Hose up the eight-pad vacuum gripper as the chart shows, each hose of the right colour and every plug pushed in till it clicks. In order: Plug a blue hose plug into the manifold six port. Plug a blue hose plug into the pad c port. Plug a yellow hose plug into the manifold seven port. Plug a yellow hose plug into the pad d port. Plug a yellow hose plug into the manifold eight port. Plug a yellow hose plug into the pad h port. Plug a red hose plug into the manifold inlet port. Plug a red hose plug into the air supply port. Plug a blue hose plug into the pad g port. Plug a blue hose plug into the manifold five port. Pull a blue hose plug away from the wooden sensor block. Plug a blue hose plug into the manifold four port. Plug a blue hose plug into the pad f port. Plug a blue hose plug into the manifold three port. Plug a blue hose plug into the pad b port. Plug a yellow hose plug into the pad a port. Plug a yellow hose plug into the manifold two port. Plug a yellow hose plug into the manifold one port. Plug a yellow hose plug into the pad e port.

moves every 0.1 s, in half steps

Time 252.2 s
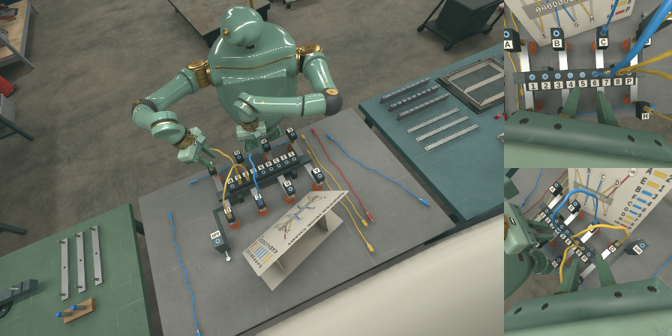C560 R446676359540592495484501401030e378659409 L478709387503596472401499488030e546663403

R556454481500490508500 L506506503520500504500e507512499
R527478491 L503502503510498502500
R504494499
hold
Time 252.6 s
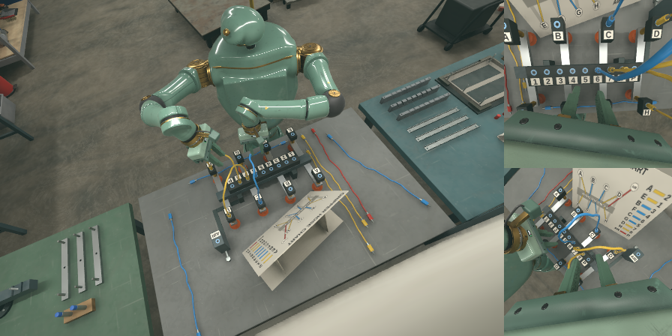C560 R453671356536593497489501401030e388653406 L478709387501598481401499487030e547664403

hold
hold
hold
L501500499
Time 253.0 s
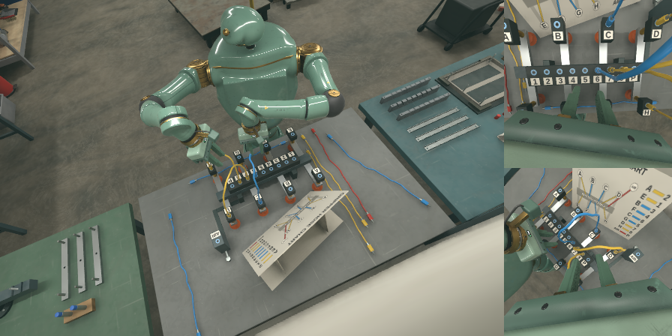C560 R453671356536593496488501401030e388653406 L478709387501598481401499487030e547664403

R500498500
hold
hold
hold
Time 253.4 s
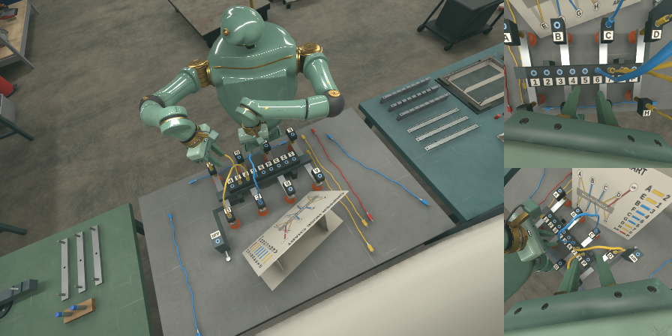C560 R453670356536593496488501401030e388653406 L479710387501598481401499487030e548664403

hold
B501503507
B502509521
R506500500 B502515536
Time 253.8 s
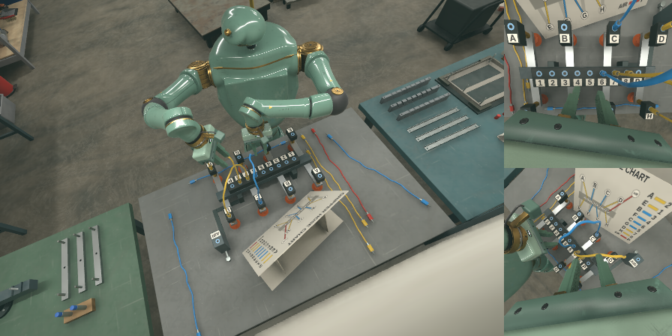C560 R460671355537593498492501400030e392653403 L485710386502598481402499483030e552664405

B503520549
B504524559
B504527566
B504529571
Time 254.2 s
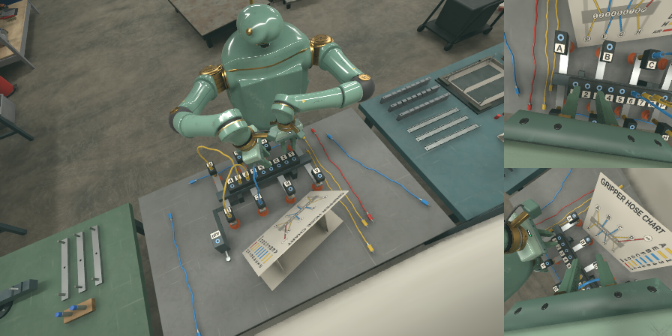C560 R497671353537593505511501401030e419653389 L516710389506598481406499465030e576664418

B504530572
B504529570
B504527566
B504524557
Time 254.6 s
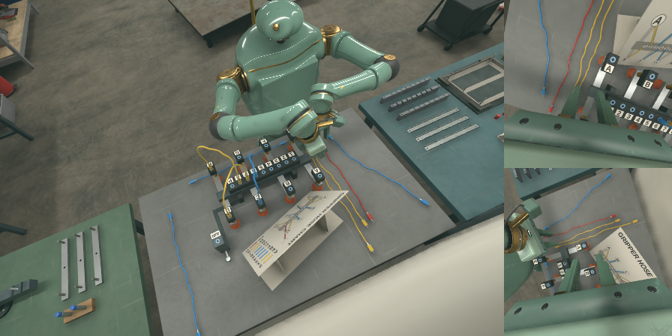C560 R538671360534593512531501405030e455653379 L549710399509598483415498447030e602664440

B503519544
B502513531
B501507516
hold
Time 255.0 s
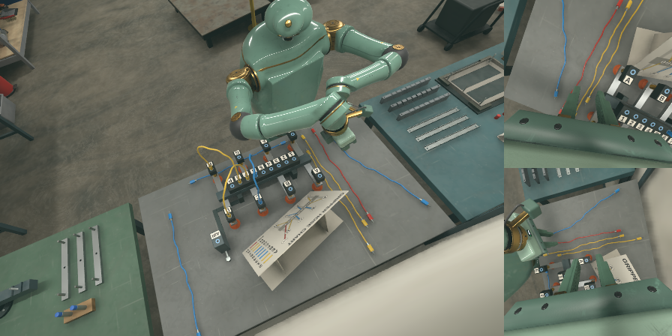C560 R553671365533593514538501408030e472653376 L560710404510598484420498440030e612664452

hold
hold
hold
R501500501 L500506506
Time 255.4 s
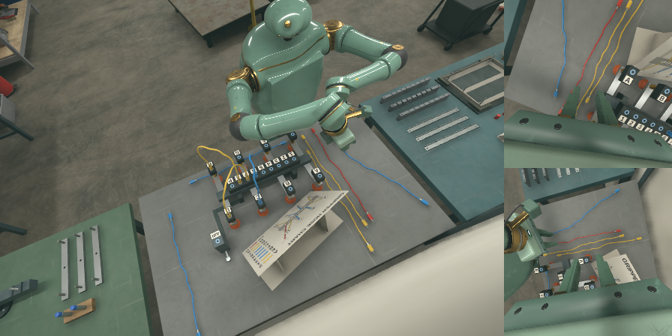C560 R553671365534593514538501408030e472653376 L560710404511598484420499440030e612664452

R503512500498494504500 L488540522
R507524499495488510500 L477576540501498501500
R510530499494486511500 L475596547e503562497
R513528499494486508500 L475598550503498503500e501570499
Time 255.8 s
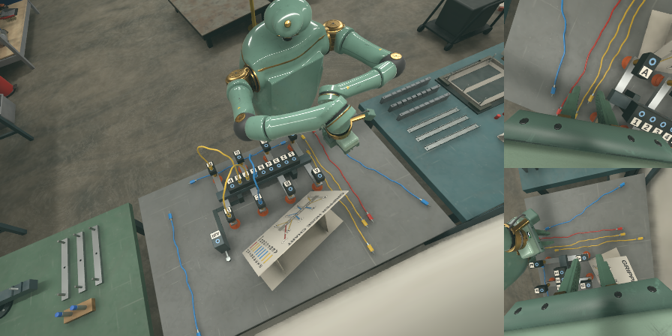C560 R554676364527595514546500411030e476654377 L556726412510598485421499439030e613673452

R509526498494486508500 L475596550503498503500e501568501
R507528496494488511500 L478594550506498503500e500570506
R509530498494488511500 L478594550510500507500e500576511
R510530499493486510500 L478592553514502512500e502580520
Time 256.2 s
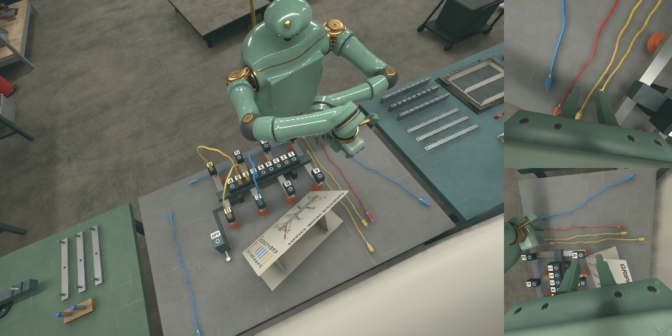C560 R556683364518598512554500416030e481655377 L551747423506599490421499439030e613688453

R510530499493486510500 L485572549521506516500e509570527
R509528498493486510500 L493546539526510520500e514554530
R510528496493486510500 L499522528527512521500
R512528495494488508500 L503504521530512521500
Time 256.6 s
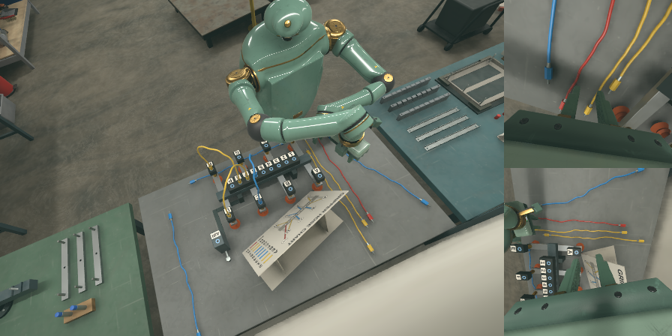C560 R558689363510599509563500422030e486658378 L549756430492599509417498444030e615700459

R509528495493488507500 L506490516532512520500
R506528495491486508500 L507482513532512520500
R507528496491486508500 L509476510530512518500
R511528498491488508500 L511472509532512517500
